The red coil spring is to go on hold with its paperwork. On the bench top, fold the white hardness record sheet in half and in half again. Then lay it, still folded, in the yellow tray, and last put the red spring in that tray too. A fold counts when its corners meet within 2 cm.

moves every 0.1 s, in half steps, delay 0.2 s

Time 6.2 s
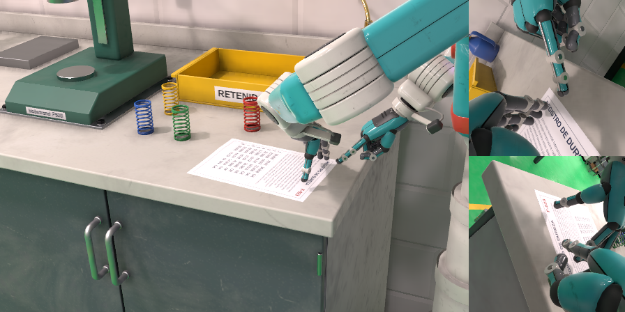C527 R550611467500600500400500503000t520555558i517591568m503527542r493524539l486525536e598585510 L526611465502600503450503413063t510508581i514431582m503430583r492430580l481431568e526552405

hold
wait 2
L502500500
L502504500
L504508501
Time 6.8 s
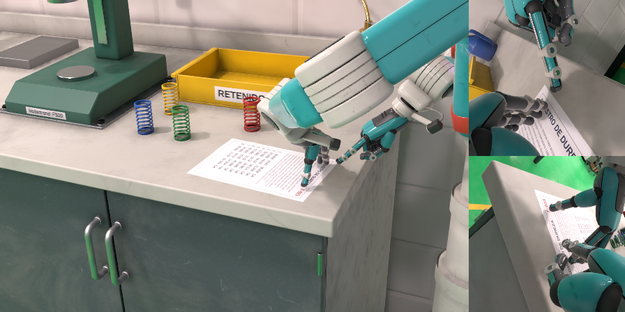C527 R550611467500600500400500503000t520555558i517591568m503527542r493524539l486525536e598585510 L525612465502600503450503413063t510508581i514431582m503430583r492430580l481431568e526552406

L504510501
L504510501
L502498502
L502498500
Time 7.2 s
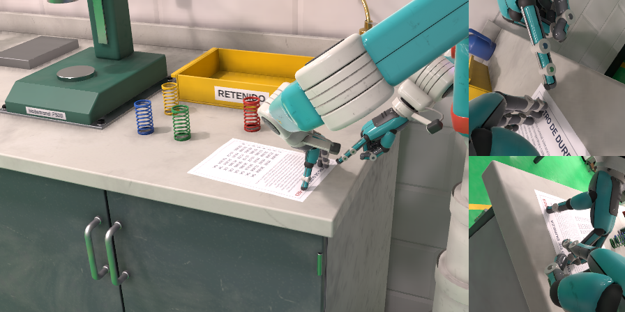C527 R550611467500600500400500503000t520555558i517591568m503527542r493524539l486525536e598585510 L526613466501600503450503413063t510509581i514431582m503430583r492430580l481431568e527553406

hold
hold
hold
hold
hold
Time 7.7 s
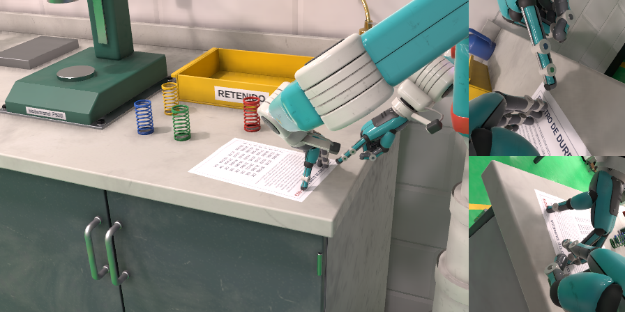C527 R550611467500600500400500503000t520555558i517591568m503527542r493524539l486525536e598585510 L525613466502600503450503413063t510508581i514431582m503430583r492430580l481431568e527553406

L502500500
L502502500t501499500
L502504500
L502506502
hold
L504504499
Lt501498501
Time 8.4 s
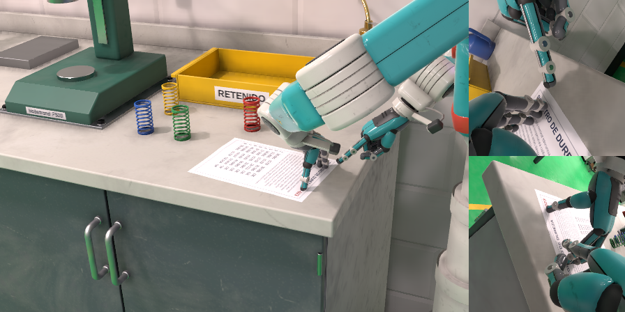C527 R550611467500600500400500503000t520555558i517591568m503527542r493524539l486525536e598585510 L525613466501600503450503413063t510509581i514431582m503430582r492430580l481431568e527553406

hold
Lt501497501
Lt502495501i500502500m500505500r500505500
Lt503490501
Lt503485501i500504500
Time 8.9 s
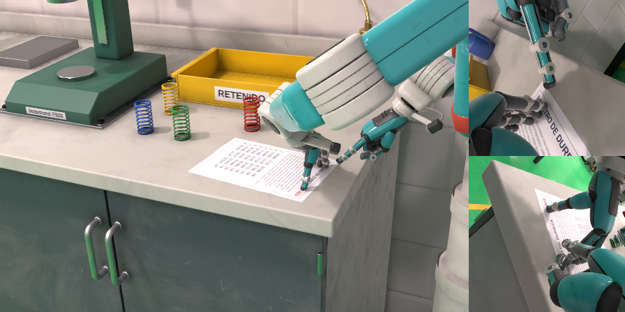C527 R550611467500600500400500503000t520555558i517591568m503527542r493524539l486525536e598585510 L525613466501600502450503413063t510508581i514432582m503431582r492432580l481431568e527553406

Lt503481501
Lt503481500
Lt502484501
Lt502489501
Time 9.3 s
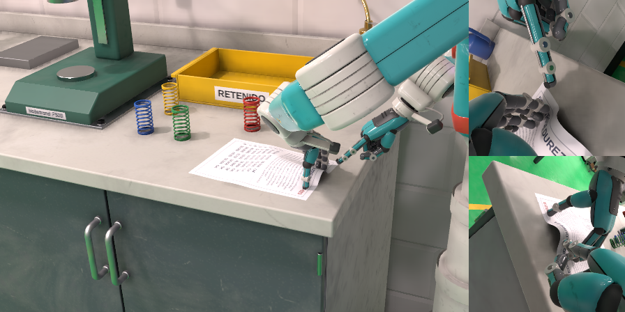C527 R550611467500600500400500503000t520555558i517591568m503527542r493524539l486525536e598585510 L525613465501600502450502413054t511499582i514435582m503435582r492435580l481431568e526553406

Lt501495502
Lt501493501
Lt500494501
Lt500497500
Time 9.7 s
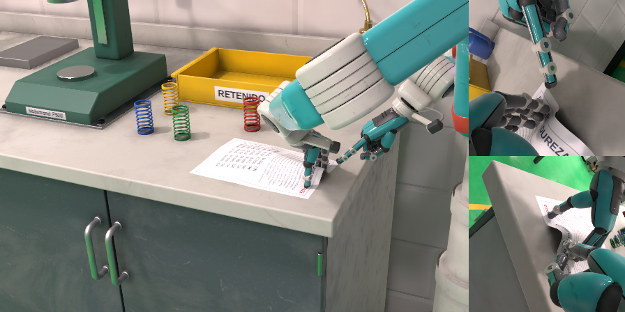C527 R550611467500600500400500503000t520555558i517591568m503527542r493524539l486525536e598585510 L525613465501600502450502413053t512498583i514435582m503435583r492435580l481431568e526553406

Lt500499499
Lt499502499
Lt499503499
L504508501498500500500t498503500
L504508499494500503500
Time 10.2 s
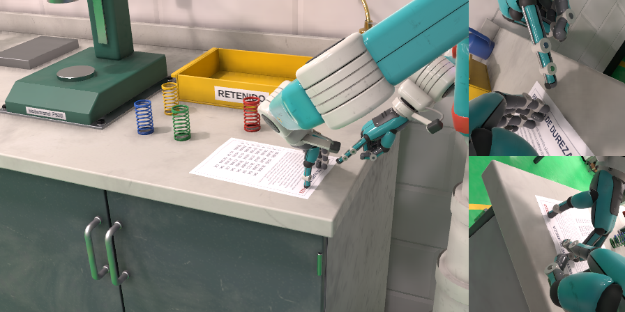C527 R550611467500600500400500503000t520555558i517591568m503527542r493524539l486525536e598585510 L525613466501600502450502413054t511500582i514435582m503435583r492435580l481431568e526553407

L504506499494500503500t498504500
L502506500496500503500t500503500m500499501
Lt501502500m500499503
L504506499t502500500m499501503
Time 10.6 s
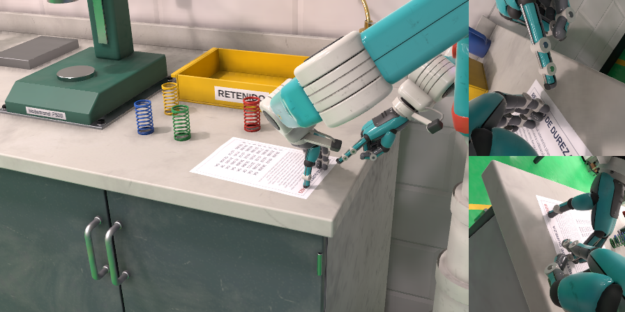C527 R550611467500600500400500503000t520555558i517591568m503527542r493524539l486525536e598585510 L525613466499600499450499413058t510503582i514435582m503435581r492435580l481431568e526553407

L504506499m499503504
Lm498502504
hold
Lm498501502
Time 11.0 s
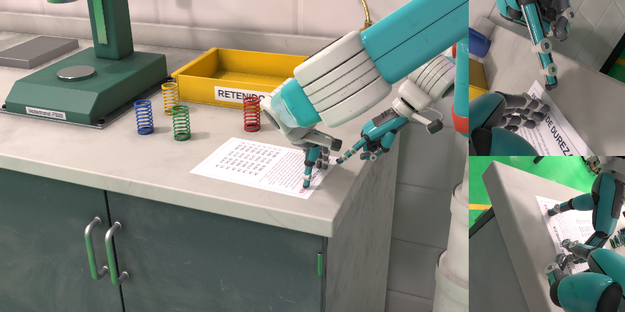C527 R550611467500600500400500503000t520555558i517591568m503527542r493524539l486525536e598585510 L526613466499600500450499413058t512503582i514435582m503436584r492435580l481431568e526553407

L502508498498500498500m499500500
Lm499499498
L502508500498500500500m500498496
Lm501499496
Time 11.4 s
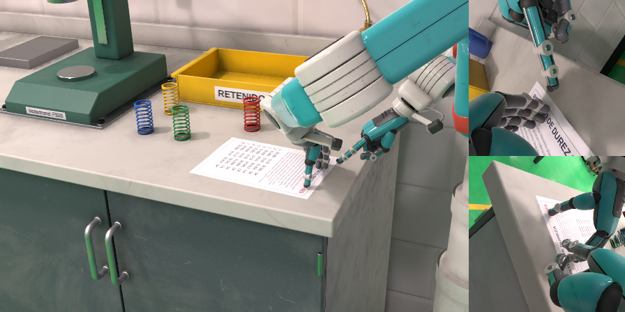C527 R550611467500600500400500503000t520555558i517591568m503527542r493524539l486525536e598585510 L526613466500600500450500413058t512503582i514435582m502435583r492435580l481431568e526553407

Lm501499498
Lm501500501
hold
Lm500501502
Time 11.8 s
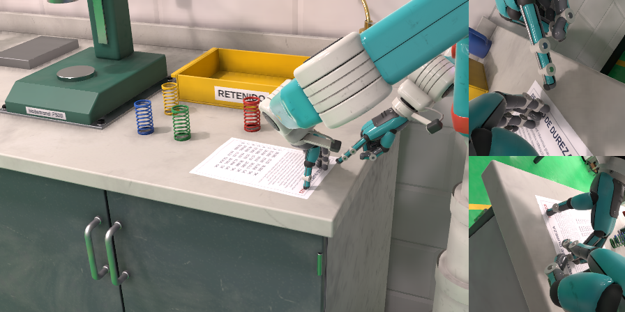C527 R550611467500600500400500503000t520555558i517591568m503527542r493524539l486525536e598585510 L525613466500600499450500413059t512503582i514435582m503434581r492435580l481431568e526553407

Lt500497500i500502500m500502501r500502500
Lt501494500i500506500m500507501r500506500
hold
hold
hold
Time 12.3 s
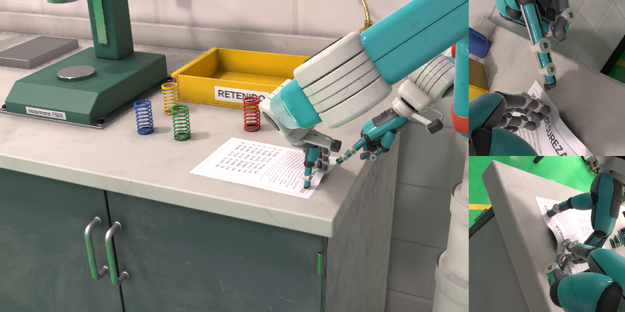C527 R550611467500600500400500503000t520555558i517591568m503527542r493524539l486525536e598585510 L526613466500600500450500413051t512500582i514440582m503438582r492440580l481431568e526553407

Li500501501
hold
hold
Li500502500
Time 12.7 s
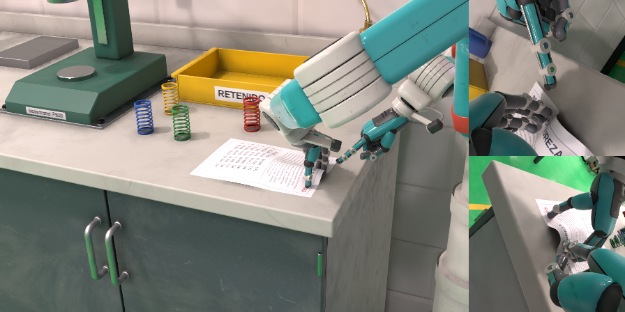C527 R550611467500600500400500503000t520555558i517591568m503527542r493524539l486525536e598585510 L526613466500600500450500413049t513498582i514440583m503439582r492440580l481431568e526553407

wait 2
R494512491500504500500 Li500501500
R487526482500510500500
R479528485
R475520498500504500500
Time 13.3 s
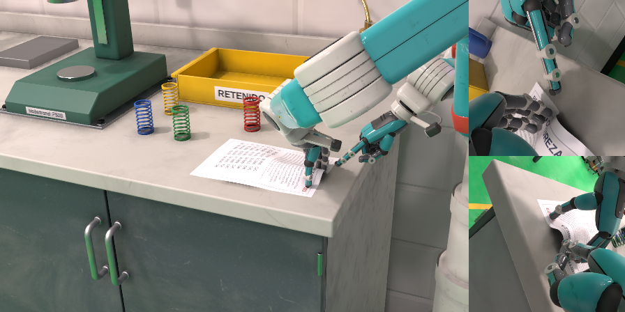C527 R549613465500600500400500507000t520555558i517591568m503527542r493524539l486525536e597586507 L526613466500600500450500413049t513498582i514441582m503439582r492440580l481431568e526553407

R475510508 L502504500
R478502514
R478500514
R480500513
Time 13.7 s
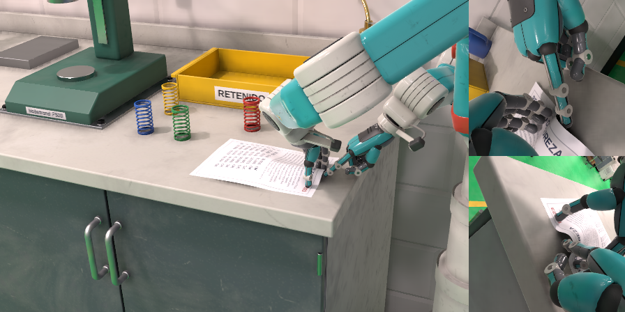C527 R543616466501600500400501508000t520555558i517591568m503527542r493524539l486525536e594586506 L525613466500600500450500413049t513498582i514441582m503439582r492440580l481431568e526553407

R487498510
R497498505
L504496499
Ri500502498 L504486499
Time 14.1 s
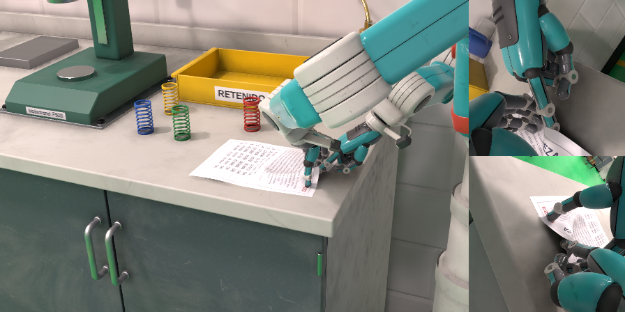C527 R540616467501600500400501508000t520555558i517590569m503527542r493524539l486525536e593585507 L525613466500600500450500413047t512497582i514441582m503439582r492440580l481431568e526553407

L502474500
L500466500
L488460498498492502500
L470458493497484507500
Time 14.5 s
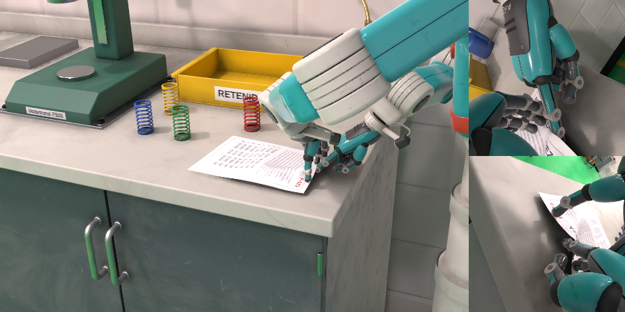C527 R540616467500600500400500508000t520555558i517592567m503527542r493524539l486525536e593585507 L525609465500600499450499413046t513497582i514441583m503441582r492440580l481431568e526551406

L453474487493476509500
L453492487493476509500
L475498494497486507500
hold
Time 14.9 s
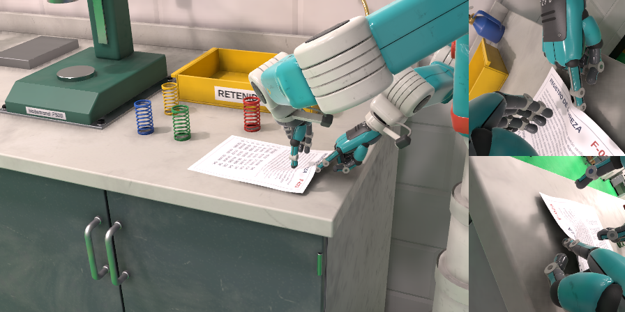C527 R540616467500600500400500508000t520555558i517592567m503527542r493524539l486525536e593585507 L516603463495600495464494407046t513497582i514441583m503441582r492440580l481431568e526547403

hold
L487500496499492504500
L468502491497484507500
L462502490497480507500
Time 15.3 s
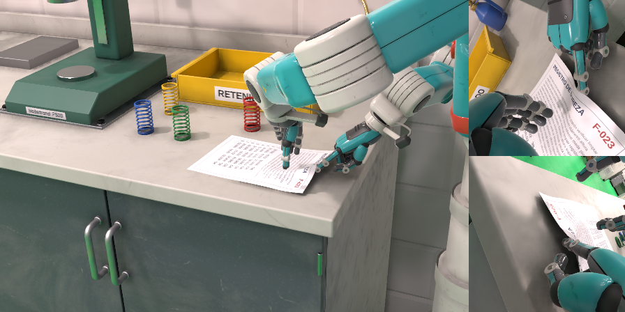C527 R540616467500600500400500508000t520555558i517592567m503527542r493524539l486525536e593585507 L513604462493600494469492405046t513497582i514441583m503441582r492440580l481431568e526547403

L460502490497478509500
L449502488496474511500
L439504486494470513500
L434506482494468513500
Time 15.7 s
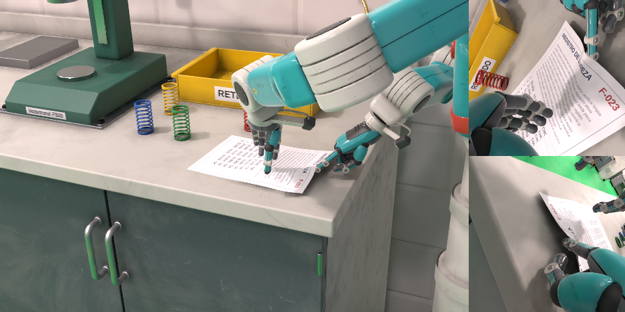C527 R540616467500600500400500508000t520555558i517592567m503527542r493524539l486525536e593585507 L503604459488599490487488402046t513497582i514441583m503441582r492440580l481431568e526546403

L436504482494468513500
L443502485494470511500
L452502490493476509500
L473502494495486507500
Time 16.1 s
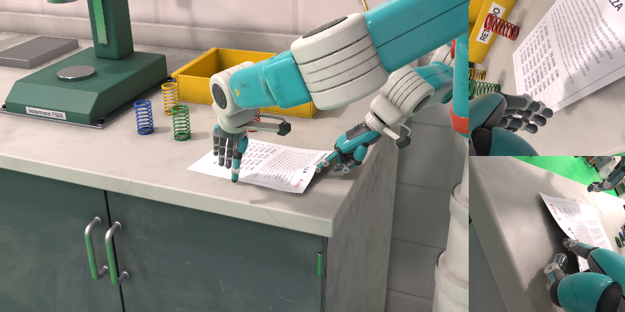C527 R540616467500600500400500508000t520555558i517592567m503527542r493524539l486525536e593585507 L490605456483597483507484402046t513497582i514441583m503441582r492440580l481431568e525547405

L493500497
hold
hold
hold
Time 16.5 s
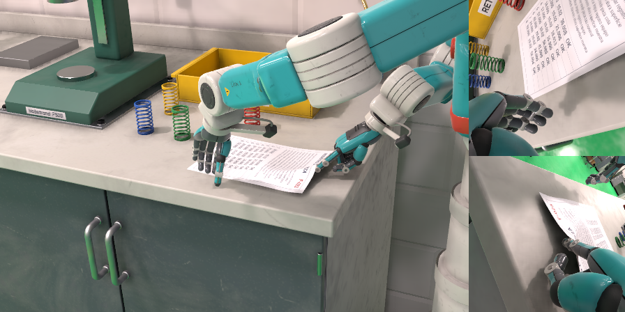C527 R540616467500600500400500508000t520555558i517592567m503527542r493524539l486525536e593585507 L486606455482596480514482403046t513497582i514441583m503441582r492440580l481431568e524547406

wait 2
Lt510494501i500494499m500497501
Lt528477495i501484496m500487501r500494500l499499499
Lt535460484i502474490m500472495r498481496l497496497
Lt522450472i503472484m500466488r498474492l495492493
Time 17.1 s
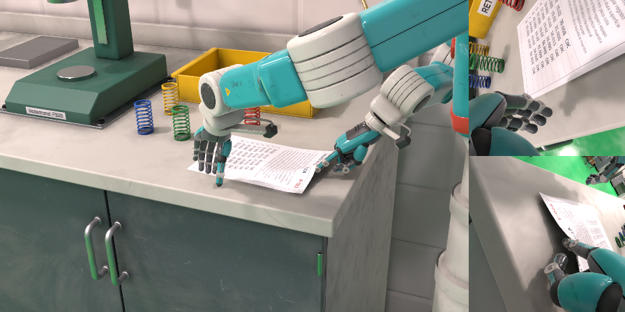C527 R540616467500600500400500508000t520555558i517592567m503527542r493524539l486525536e593585507 L486606455482596480514482403046t524491583i514435582m503437583r492439580l481431568e524547406

Lt497452470m500475487r497473486l494489491
Lt488469480m500485489r498485490l495490491
Lt491488492i501496495m500493494r499493494
Lt493497500r500496496
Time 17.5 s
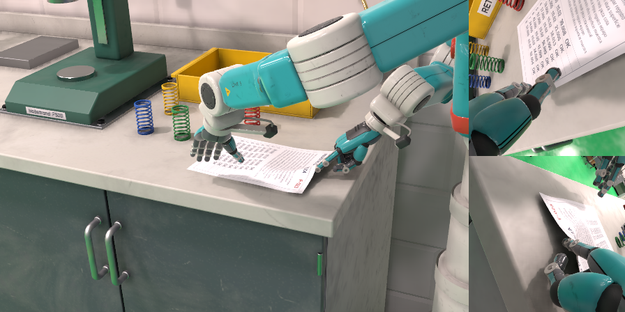C527 R540616467500600500400500508000t520555558i517592567m503527542r493524539l486525536e593585507 L486606455482596480514482403020t543435550i517408566m503403571r489409569l476422560e524547406

L503500504t497499500m500499499r500497498l499498497
L500512512500504500500i500499500r500498498
L497526521500506500500t499499500i500500501r500499499l499499499
L497534521500506500500i500500501
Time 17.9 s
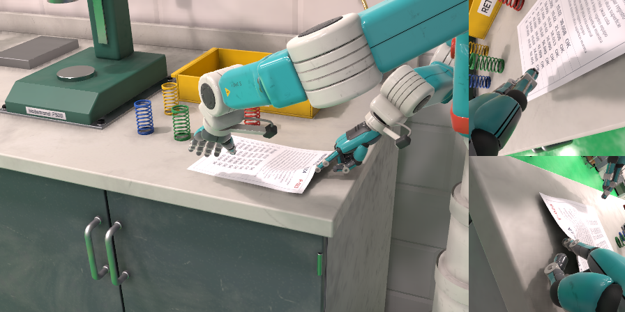C527 R540616467500600500400500508000t520555558i517592567m503527542r493524539l486525536e593585507 L486608456482596480512482402020t537432549i518405563m503399568r489405565l474419557e524548408

L500534514
L503530508l500499499
L505524503i500499499
hold
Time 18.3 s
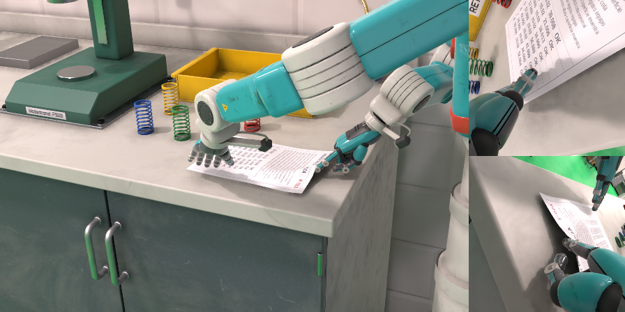C527 R540616468500600500400500508000t520555558i517592567m503527542r493524539l486525536e593585507 L485614459481596481510482402020t537432549i517405564m503398567r489404564l473418556e523552413

L504506499500502500500i501500500
R494496511 Li502501501m502504505
R489492518498498502500
R485480521 Li503502502m503505506
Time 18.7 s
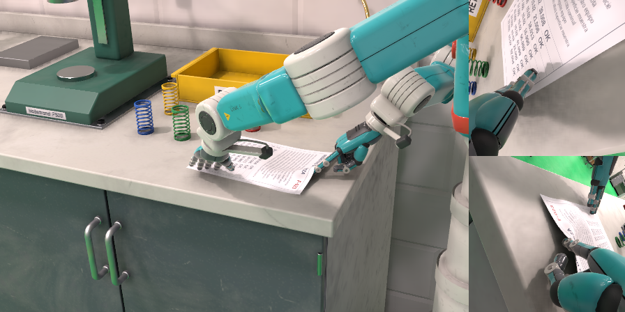C527 R539616469500600500400500508000t520555558i517592567m503527542r493524539l486525536e593585508 L485616459481597483510485402022t537431549i516403561m501396564r489404564l474418555e524553413

R485468519 Lm503506506
R479456520 Li503502502m503506507
R472450525500498500500 Li503502501m503506507
R464450528500496500500 Li503502501m503507507
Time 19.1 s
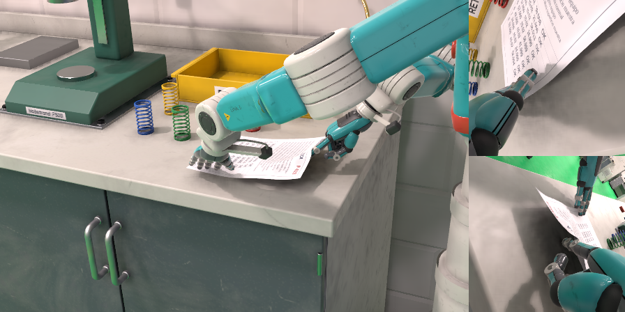C527 R536610472500600500400500507000t520555558i517592567m503527542r493524539l486525536e590584510 L485615459481597483510485402021t537431549i517404562m502397565r489404564l474418555e524553413

R456456531500494500500 Li503502501
R453464532500494500500 Li503501500m503507507
R451470534500496500500 Li503501499m503508508
R447482535 Li503500498m503509509
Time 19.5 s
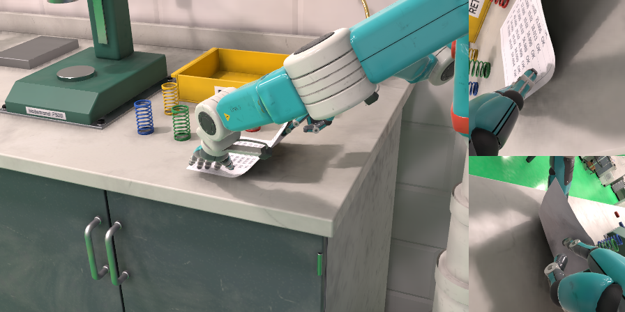C527 R526601478500600499400500504000t520555558i517592567m503527542r493524539l486525536e582581513 L485615459481597483510485402021t537431549i517404563m502398565r489404564l474418555e524553413

R443496536 Li503500497
R445508533 Li503499497m503509509
R449518533 Li502499497m504509510
R458530527 Li499501501
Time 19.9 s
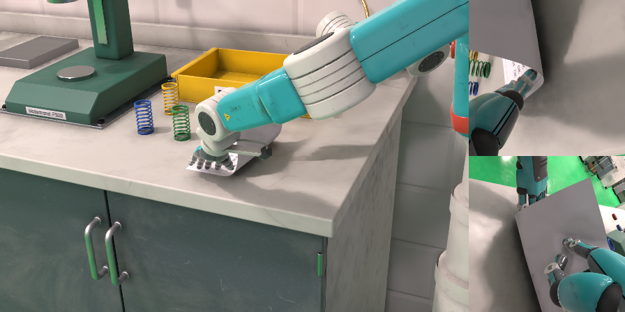C527 R514600485500600500400500503000t520555558i517592567m503527542r493524539l486525536e576577515 L485615459481597483510485402021t537431549i520404561m502397565r489404564l474418555e524553413

R469540519 Li498501502
R484538511 Li497501503
R497530507 Li498501503
R502518502
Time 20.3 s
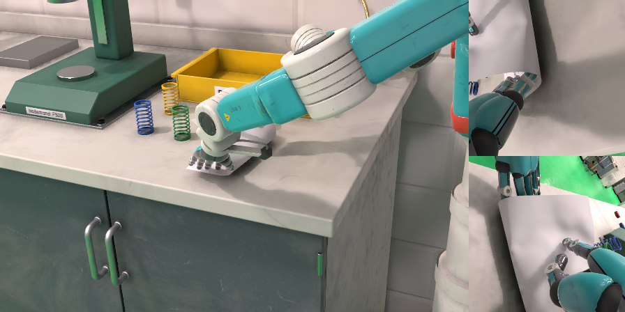C527 R507608489500600499400500503000t520555558i517592567m503527542r493524539l486525536e573575513 L485615459481597484510485402021t537431549i518404562m502397565r489404564l474418555e524553413

hold
Li500501500m504510510
hold
Lm504511510
Lm504511510
R502500498 Lm504512511
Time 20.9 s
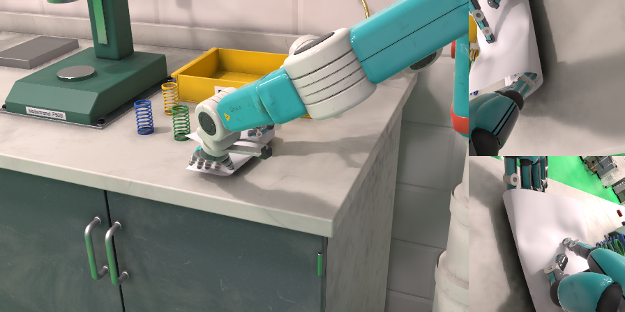C527 R507610490500600500400500503000t520555558i517592567m503527542r493524539l486525536e573576513 L485615459481597484510485402021t537431549i518405563m502397566r489404564l474418555e524553413

R497504492 Li500500499
R496506487 Li500500499m505512511
R496508487 Li500500498
R499506492 Li500500498
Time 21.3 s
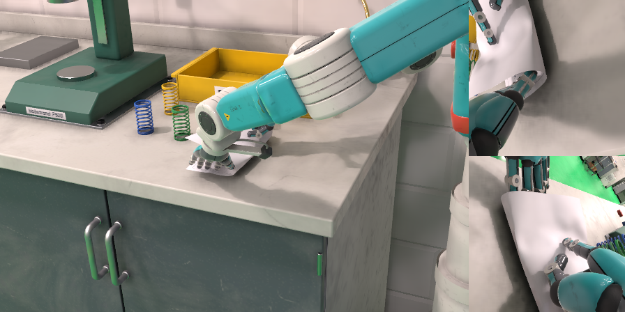C527 R506610488500600500400500503000t520555558i517592567m503527542r493524539l486525536e573576511 L485615459481597484510485402020t537431549i518405564m502398566r489404564l474418555e524553413

Li500499497
Li500498496m505512512
Li500498495m505513512
Li500498494
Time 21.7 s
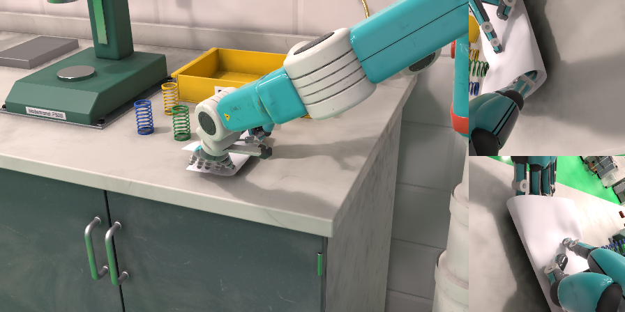C527 R505611487500600500400500503000t520555558i517592567m503527542r493524539l486525536e572576510 L485615459481597484510485402021t537431549i518404563m503398566r489404564l474418555e524553413

L506506499494500499500i500499499
R504502499 Li500501502
R508510497 Li500502503
R511518494 Li500503503
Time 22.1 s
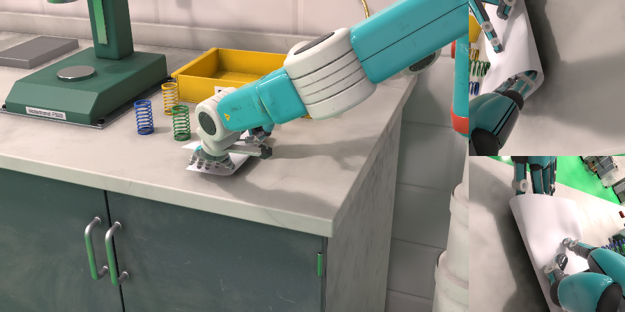C527 R505611487500600500400500503000t520555558i517592567m503527542r493524539l486525536e572576510 L485615459481597484510486402022t537431549i518402560m502398566r489404564l474418555e524553413

R512522496
R508522497500498500500
R506522499
R504518499 L500500490i500500501
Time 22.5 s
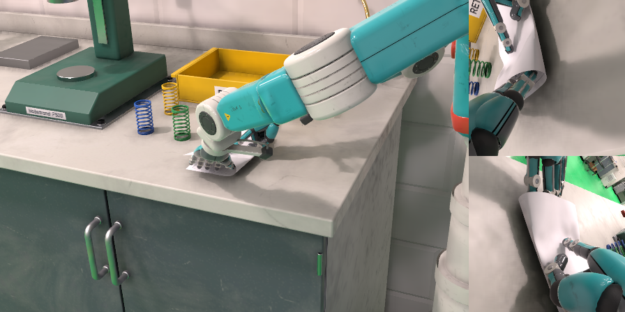C527 R507616486500600500400500503000t520555558i517592567m503527542r493524539l486525536e573577509 L485615459481597484510486402020t537431549i518405563m502398566r489404564l474418555e524553413

L494488475
L496474460m505513511
L508460448m501511509
L529452453i500500499m498503502e513462443
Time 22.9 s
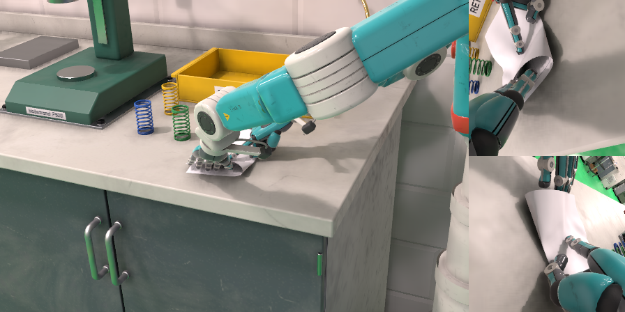C527 R507618486500600499400500502000t520555558i518595564m503527542r493524539l486525536e574577509 L484613455481597482510484402016t537431549i518405564m508406575r489404564l474418555e524551410

L552448473498498500500i500500499m496493495e517460445
L567454503498494500500m496491493e514470461
L571472535500486500500m497492493
L560502547500486500500m498495495
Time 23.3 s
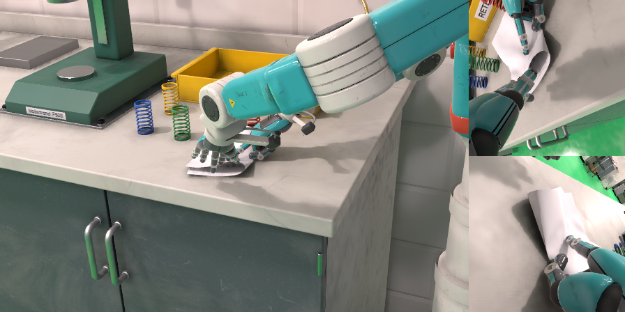C527 R507618485500600500400500502000t520555558i517595564m503527542r493524539l486525536e574577509 L491604448481596481511483402016t537431549i518405564m505406575r489404564l474418555e528544398

L540536536500490500500i500500501m499496496
L523554519500494498500
L511550506
L506538501
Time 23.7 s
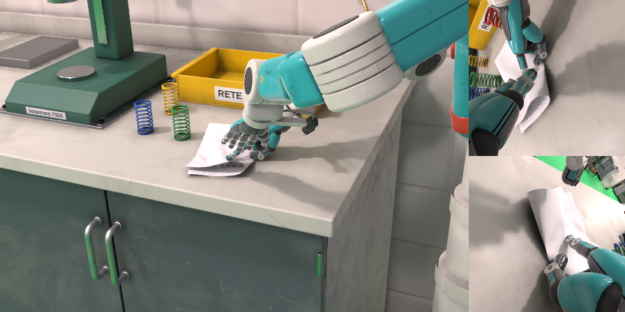C527 R507618486500600499400500502000t520555558i518595564m503527542r493524539l486525536e574577509 L501607456482596480519483403020t537431549i518405563m503399568r489404564l474418555e527548401

L504532499i500499499
L504526501
Lm500501501
L502506502498500500500i500501501
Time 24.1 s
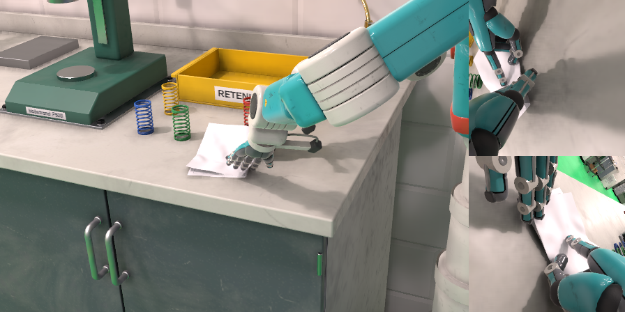C527 R507618486500600500400500502000t520555558i516595564m503527542r493524539l486525536e574577509 L502615456483597480519484403022t537431549i518404563m502396564r489404564l474418555e527551403

Lm502504505
Li501501501
Lm502506506
R502488502e493494507 L504504499i501501501m503506507
R504472501e494492513 Li501502502m503507507
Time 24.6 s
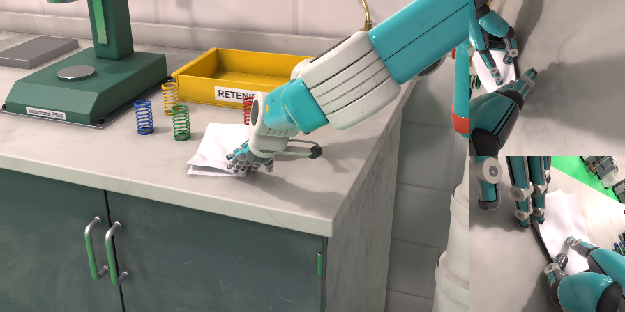C527 R507618486500600500400500502000t520555558i516595564m503527542r493524539l486525536e574577509 L502616456483597481519485403022t537431549i517404563m501396563r489404564l474418555e527552403

R508456511 Lm503507508
R516448522502498498500 Lm503508509
R522460533501496496500 Li500502502m504508509
R516482524 Lm504509510
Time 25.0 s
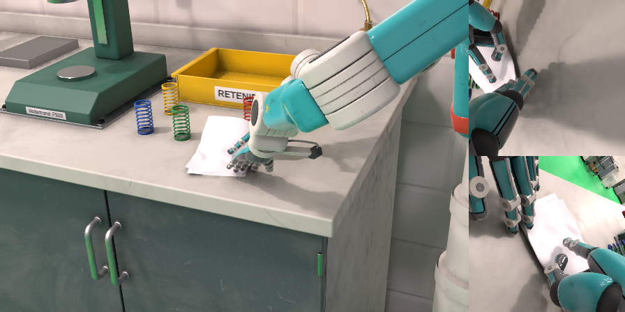C527 R508610488501600500400501502000t520555558i517592567m503527542r493524539l486525536e574576513 L502616456483597481519485403021t537431549i518405563m502396563r489404564l474418555e527552403

Li501502503
Li501503503m504510511
L502498500500500500500i501502503
Lm505511512
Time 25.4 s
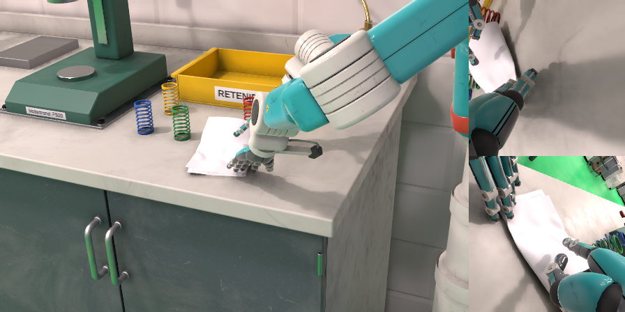C527 R510608491502600500400502500000t520555558i517592567m503527542r493524539l486525536e575576516 L502615456483597481519485403021t537431549i518405563m502396564r489404564l474418555e527552403

Lm504510510
Li499500500
Li499499498
hold
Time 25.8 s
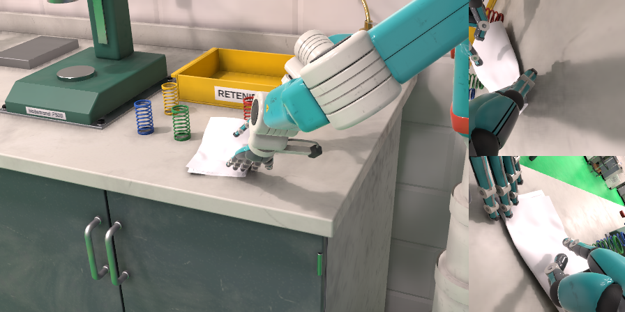C527 R510608491502600500400502500000t520555558i517592567m503527542r493524539l486525536e575576516 L502615457482597483520487403019t537431549i518406566m503399568r489404564l474418555e528551403

R510496515500498498500 L506506497494500499500
R524494535499496496500 L505510495489500498500m503509508
R530494548499494496500 L505510495488502498500m503510509
R528496550499494496500 Lm503510510
R523496543499496496500 L504508497m504512511
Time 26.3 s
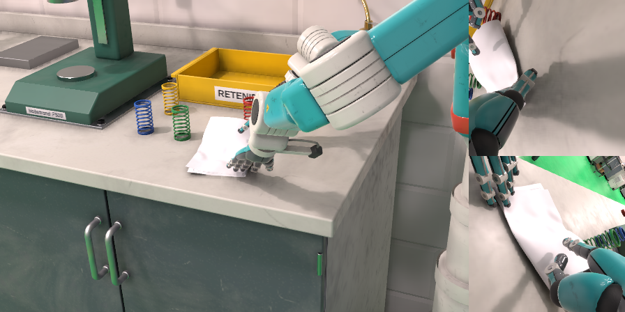C527 R514607498504600500400504497000t520555558i517592567m503527542r493524539l486525536e578575521 L502615456482596480519484403021t537431549i516405564m502397565r489404564l474418555e527551403

R519496531501496496500 Li502500499
R513498518 Lm505513512
Lm505512511
R502498502 Li503500499
